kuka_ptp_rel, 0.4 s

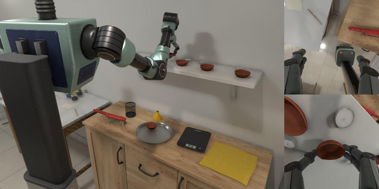R joints 50 15 86 24 -112 -105, 665 -301 512, 41 15 -90, -33 94 0, 63, tips 0 -44 145, 12 34 147, -12 38 146. L joints 15 19 99 20 -114 93, 482 335 273, 0 0 -100, 0 -100 0, 126, tips 0 75 145, 12 -74 147, -12 -74 147. Torso joints 940. Base. Camera -578 -608 834, 84 33 -43, 35 -94 -2

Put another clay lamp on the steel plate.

R: PTP_REL {A1 -1.70, A2 1.43, A3 3.01, A4 2.40, A5 0.49, A6 0.43}
R: GRIP(48.3)
L: PTP_REL {A1 -0.05, A2 0.00, A3 0.12, A4 0.00, A5 -0.04, A6 0.04}
